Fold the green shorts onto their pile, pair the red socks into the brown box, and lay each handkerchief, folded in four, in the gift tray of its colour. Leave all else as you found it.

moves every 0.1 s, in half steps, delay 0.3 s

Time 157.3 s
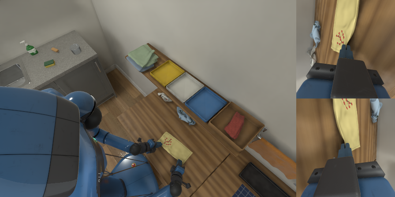C557 R529780295525565572546427550002e444738216 L498779325571564530454574450002e382732336

hold
L500500500
R500498500500500500514 L500500500500500500506
R500496500500500500506 L500498500
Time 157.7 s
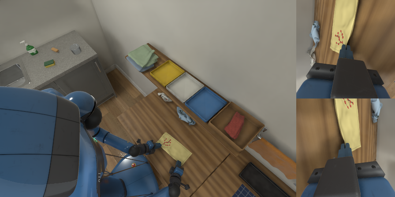C557 R528781294526564572546426549002e441737215 L497780324571564530454574451002e383732338

R502496500500500500511 L500496500500500500511
R500496500 L500496500
R500496500500500500513 L500496500500500500517
R500496500 L500496500
R500496500 L500496500
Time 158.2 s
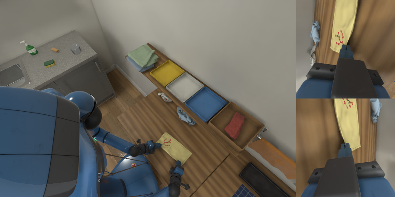C557 R528780294526564572546426549007e441737215 L497780324571564530454574451002e383732338

hold
hold
hold
R498498498
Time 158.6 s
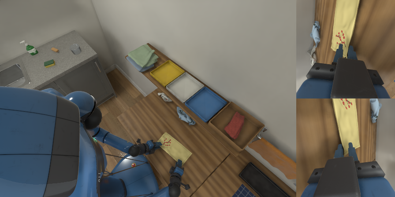C557 R528779294526564572546426549020e441737215 L497779324571564530454574451019e383732338

R495498495 L495498495
R489498491 L489498489
R482498484 L482496482
R477496477500500502500 L477494477
R483490478495502507500 L480490483495504505500
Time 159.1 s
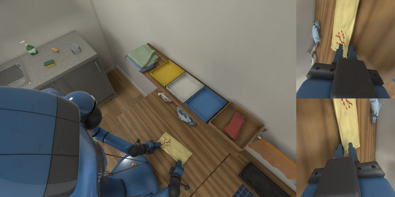C557 R527779293526564572546426549020e441737215 L496779323571564530454574451019e383732339

R490482483490506513506 L489486494488508513506
R496474487488508517500 L495478507484510518500
R499468490487508519509 L498470516483510520510
R501468492486510518500 L501468520483512520500
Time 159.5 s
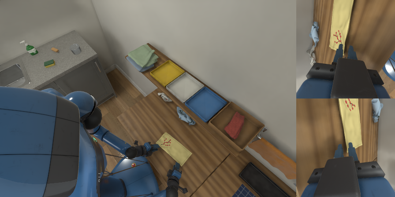C557 R523777288525567570549429550020e436736214 L492777319569567527451571450019e383731343

R499472494485512520500 L506470519483514520500
R498478498489514521500 L510478515486516518500
R500488500493518519504 L515490512490522517514
R500492502494522517500 L519494511494526517500
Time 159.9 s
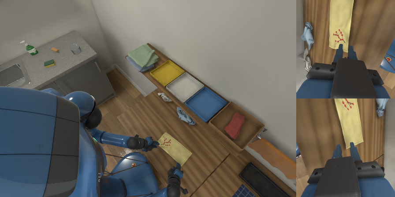C557 R523771286520576561562442553029e440737215 L491771323560579512437556446019e378731333

R497494506496526516500 L519496513496526518500
R497496508496526516500 L521496513496526518500
R495496509496526518500 L524496513496526516500
R494496513498526518500 L526498514496526516500
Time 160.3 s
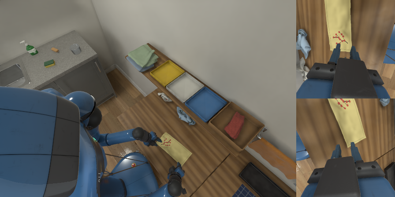C557 R523768286517582554577454545033e445738216 L495768325550587497422543455033e386735322

R492498515498524516500 L528500514496526518500
R492498517496522516500 L531500512496524516500
R492500517496522514507 L529498510496522514507
R494500513499516510500 L523498507498516512500
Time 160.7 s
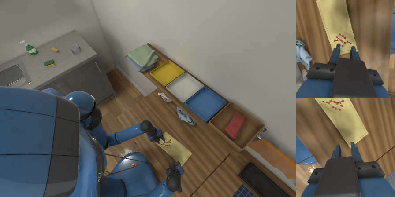C557 R521767289517586549590466529033e448739216 L500768328537592485410531470033e402739320

R497500508499510506500 L516498504499510508500
R497500504499504504500 L508498501
hold
hold
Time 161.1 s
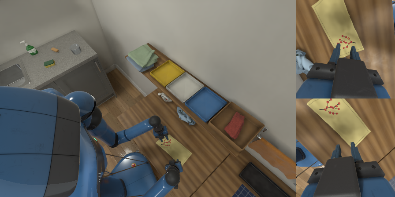C557 R520767292516588545595475516033e451739218 L506768330525594478404521484033e418740324

hold
hold
R497500504500504500500 L506500501500504500500
R495500507500508502500 L516500502500508502500
R492500511501514504500 L528500504501514504500
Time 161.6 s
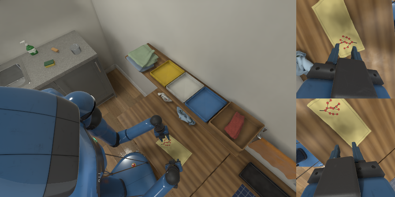C557 R520767292515588544596476515040e452739218 L507768330524594478403521485040e420740324

R492502517503522506500 L536502505503522504500
R489504521503526506500 L540504505503526504500
R491504523503528506500 L540506503501528504500
R491506523503528508500 L536506499501528506500
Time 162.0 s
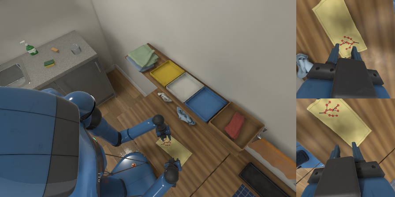C557 R519767294517588544597477509040e452739218 L510768331521595477402519491040e425739325

R491508523503528508500 L531508498503528506500
R493510523503528506500 L527510495503528504500
R495510524503528506500 L525512493503528504500
R495512524503528508500 L523512493503528506500
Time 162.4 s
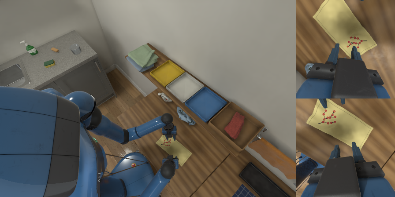C557 R517768299521589541598483488040e453739217 L518769331512596475402515512040e437737328

R497514522503528508500 L519514490503528506500
R497514522503528508500 L515514490503528506500
R497514522503528506505 L512516487503530506504
R499516522503528506500 L508518487503530504500
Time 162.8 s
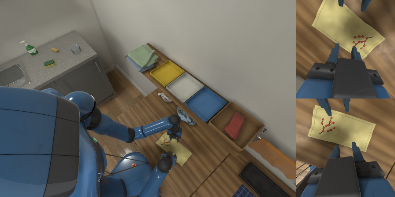C557 R515771304524589538594489467040e456740219 L524772330502597475406510533040e447734329

R499520520505528507500 L504520484503528504500
R501524520505528507500 L498524482503526504500
R504526519503524504500 L494526483503524504500
R502520514502518502500 L494520485502518502500
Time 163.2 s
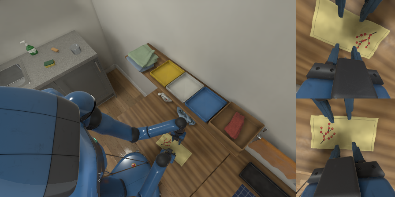C557 R515775309527590535585495447045e458740222 L527776328492597479416505554040e453732329

R501512510502512502500 L495512489502512502500
R501506504 L495506495
hold
hold
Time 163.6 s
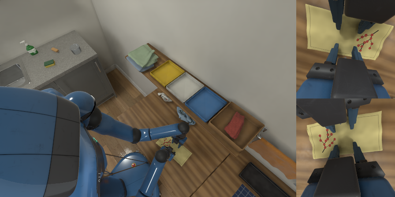C557 R516780313530590532574499432045e460740225 L526781324485597483426501568044e455731327

hold
R498502500 L500504500
R498508500 L500508500
R500510500 L500510500
R500508500 L500508500
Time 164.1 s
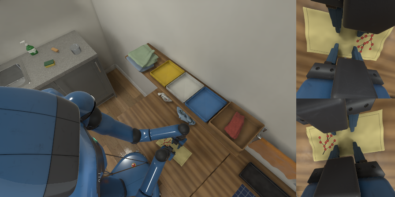C557 R516781313530590531572500431045e460740225 L526782323484597484428500570044e455731326

R500506500 L500506500
R500506500
R500508500
hold
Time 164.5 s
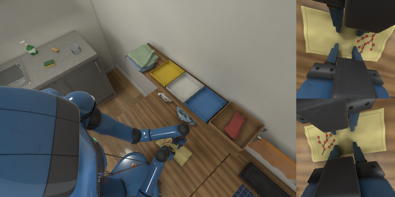C557 R516782313530590532572500431045e460740225 L526783323484597484428500569044e455731326

R500506500500500502493 L500506500500500500494
hold
hold
hold
hold
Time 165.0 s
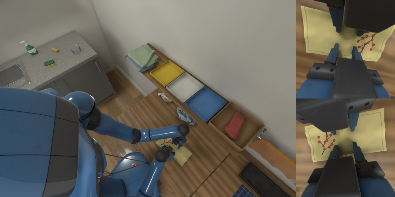C557 R516782313530590532572500431045e460740225 L526783323484597484428500569044e455731326

hold
R500506500500500500494 L498506500500500500493
hold
R500506500500500502497
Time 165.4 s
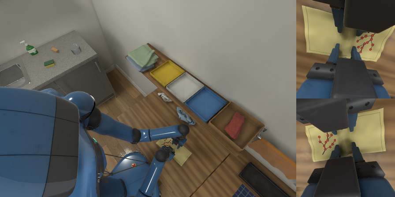C557 R516782313530590532572500431039e460740225 L526783323485597484428500569039e455731326

hold
R500506500498500500495 L500506500498500502493
hold
hold
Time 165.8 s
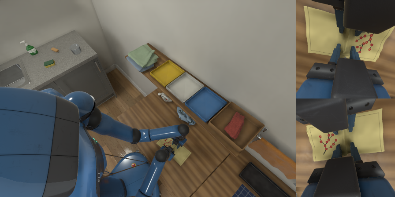C557 R516782313530590532572501431031e460740225 L526783323485598484428500569032e455731326

hold
R500506498500500502493 L500506500500500500493
hold
hold
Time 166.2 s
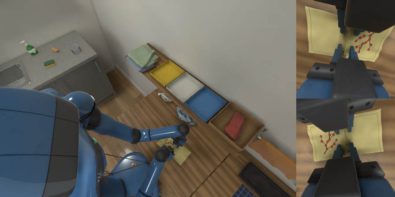C557 R516782313531590532572500431026e460740225 L526783323484597483428500569026e455731327

hold
R500506500500500500493 L500506500500500500493
hold
hold
hold
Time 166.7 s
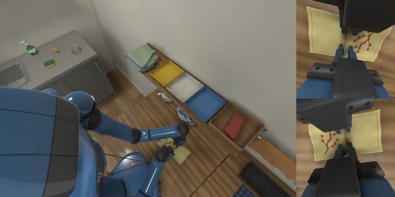C557 R516782313531590532572500431020e460740225 L526783323485597484428500570019e455731326

R500508498498500502495 L498506500500500502494
hold
R500506500500500502497
hold
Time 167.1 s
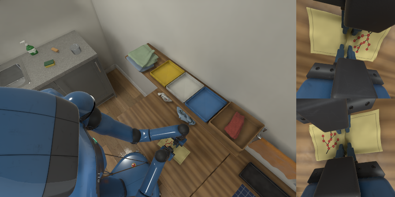C557 R516782313531589532572500431009e460740225 L526783323485597484428500570008e455731326

hold
R500506498498500500500 L500506500
hold
hold
hold
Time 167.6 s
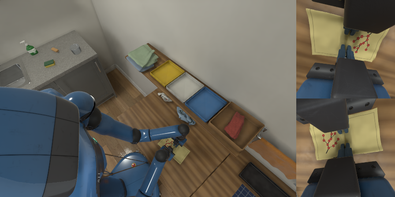C557 R516782313530590532572501431004e460740225 L526783323484597484428500570008e455731326

R500508500
hold
R500506498
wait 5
R500508500
hold
hold
R500506498
hold
hold
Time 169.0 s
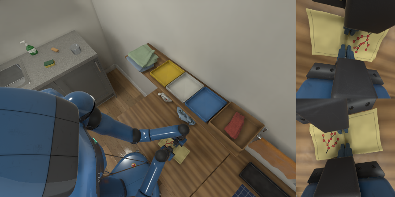C557 R516782313531590532572500431004e460740225 L526783323484597484428500570008e455731326

hold
hold
R500508500
hold
R500506498
hold
hold
hold
hold
R500508500
hold
R500506498
hold
hold
hold
hold
R500508500
hold
hold
R500506500
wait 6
L500508500
hold
L500506500
R500508498
hold
R500506500
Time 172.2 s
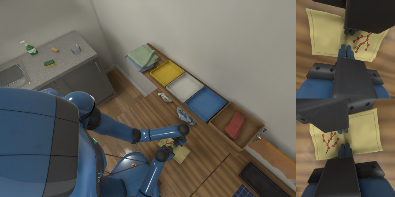C557 R516782313531590532572500431004e460740225 L526783323484597484428500570008e455731326

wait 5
R500508498
hold
R500506500
hold
hold
hold
R501498496496498497500 L498496498497498496500
R499486494493496493500 L499486496493496493500
R499468492489494489495 L497470496489492489495
R499454490484492484500 L495454493484490482500
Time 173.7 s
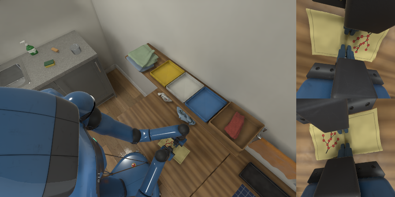C557 R516782313531590532572500431004e460740225 L526783323484597484428500570007e455731326

R501446490482488480500 L495446495482488480500
R503444490482486480500 L498446498482486480500
R509446495484480480500 L502448500486480480500
R512450498488476482500 L504450503490476483500
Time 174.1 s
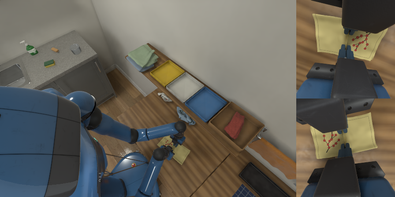C557 R516776312537589526575488435003e460740225 L525777322494597475425512565006e450733327

R514450500490476483500 L501452504490474483500
R514450500490476483500 L503452504490474483500
R516450500490474483500 L503452506490476483500
R516450502492474481500 L505450507490476483500
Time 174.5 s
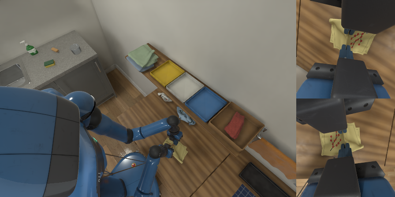C557 R517764310546586523580470448002e461740227 L525765322513593466420530552002e443736328

R518448502492474481500 L507448507490474483500
R520446503492474483500 L509444507492474483500
R524442505496474483500 L511440508496474481500
R527438510498474482500 L513438510498474482500
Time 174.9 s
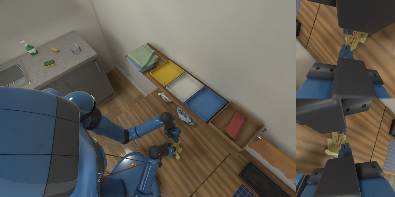C557 R521753310553580527584456467002e461740228 L526754323532588464417544533002e437737328

R530436514498474482500 L517438512498474484500
R532436514498476482500 L516438514498474484500
R532438514500476484500 L518438514498476484500
R530438514500476484500 L518436514498476484500
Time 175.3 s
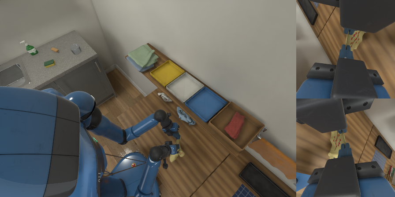C557 R526740312557574535582444486002e463740230 L528741325551581470419557515002e434738328

R530436516498476484500 L518436516500476484500
R530436516498478484500 L518436516500476484500
R528436516500476484500 L518436514498476484500
R526436514500476484500 L516434514498476484500
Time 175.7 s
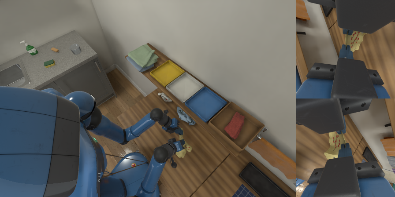C557 R533726315558567546575434501002e467739236 L532727329565573479425566499002e436738328

R525436511500482486500 L514432514500482486500
R523434511502488488500 L515432512502488488500
R521434511503492490500 L515434512503490490500
R521434509503494490500 L515434510503492490500
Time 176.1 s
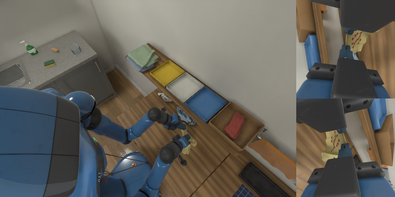C557 R539712318557560556565425515002e474737243 L536713332576564492435575485002e441736328

R521432509503494490500 L515434510503494490500
R521432507503494490500 L513432508503494492500
R519432507503494492500 L513432508503494492500
R519432509503494492500 L515432508503492490500
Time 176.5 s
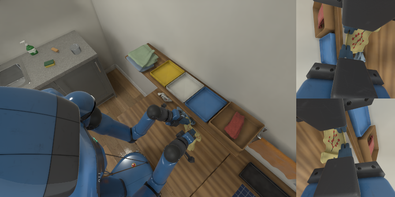C557 R544698321557555561557420518002e483733252 L539698335582558499443580482002e451733329

R519432509503496490500 L515432508505492491500
R517432506503496490500 L513430508505494493500
R513436508503494492500 L513434508503494492500
R511442508501494492500 L513442508503494492500
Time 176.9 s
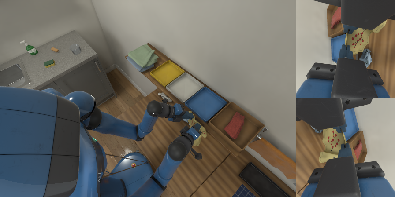C557 R548683323557549566551416519002e492726260 L543683336585552504449584481002e463727330

R509454505501496494500 L509456505503496494500
R506470503 L506472503501498496500
R502484500502500498500 L504486501
hold
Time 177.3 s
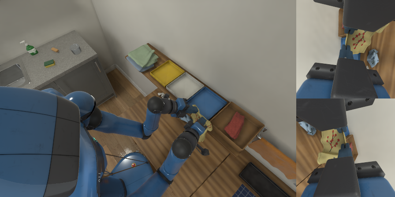C557 R551669325557544569545413519002e501719267 L546669338588547510455587481002e474719330

L498498500
R500500500
hold
hold
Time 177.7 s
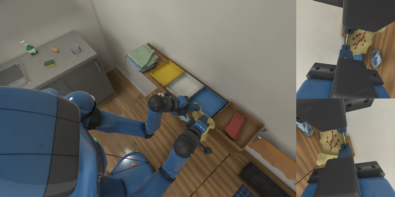C557 R552665325558543570543412519002e503716269 L547665338588546511457588481002e477716330

L500500500
hold
hold
hold
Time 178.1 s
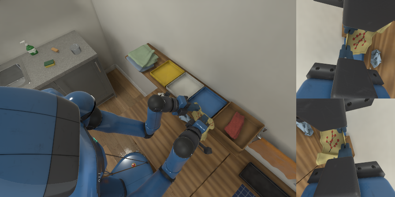C557 R552665325558543570543412518002e503716269 L547665338588546511457588481002e477716330

hold
hold
hold
hold
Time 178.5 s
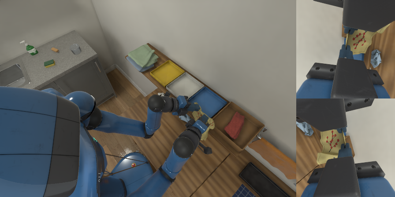C557 R552665325558543570543412518002e503716269 L547665338588546511457588481002e477716330

R498500500498500500514 L498500500
hold
R496500497 L496500497
R496500497500500500523 L496502497
R496502497 L496502497
